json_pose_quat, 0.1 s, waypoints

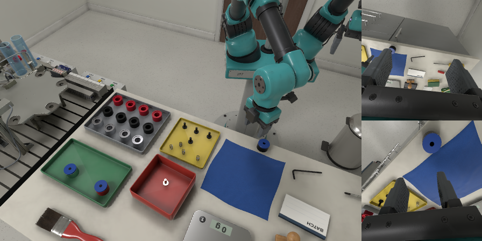R 703 -182 117, 1 0 -100, 80 60 0, 50. L 573 60 320, 0 0 -100, 35 94 0, 94. Camera 1213 -367 731, -64 -8 -76, -10 100 -2
{"right": {"position": [0.703, -0.182, 0.117], "rotation": [0.002, 0.446, 0.895, 0.001], "gripper": 0.050}, "left": {"position": [0.573, 0.060, 0.320], "rotation": [0.001, 0.176, 0.984, -0.001], "gripper": 0.094}}

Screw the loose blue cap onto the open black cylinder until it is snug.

{"done": true}
